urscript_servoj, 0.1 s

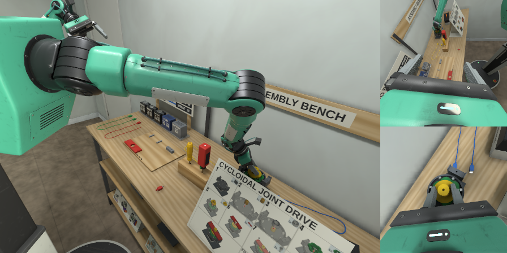R joints 51 82 -101 83 -142 54 127, 367 -795 110, 1 -64 -77, -100 -1 0, 36. L joints 68 24 -39 101 -70 88 -60, 525 5 602, -25 -78 -57, -77 52 -37, 110. Torso joints 893. Base. Camera -357 -576 721, 86 12 -50, 16 -99 4
servoj([0.8957, 1.4398, -1.7678, 1.4543, -2.4738, 0.9481, 2.2249]) # right
rq_move(170) # right
servoj([1.1846, 0.4243, -0.6851, 1.7600, -1.2252, 1.5374, -1.0441]) # left
rq_move(0) # left
set_torso([0.893])
set_base([0.000, 0.000, 0.0000])

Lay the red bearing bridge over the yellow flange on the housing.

servoj([0.9030, 1.4590, -1.7592, 1.4809, -2.4813, 0.9645, 2.2235]) # right
servoj([1.1844, 0.4247, -0.6848, 1.7608, -1.2250, 1.5373, -1.0438]) # left
set_base([0.000, 0.000, 0.0003])
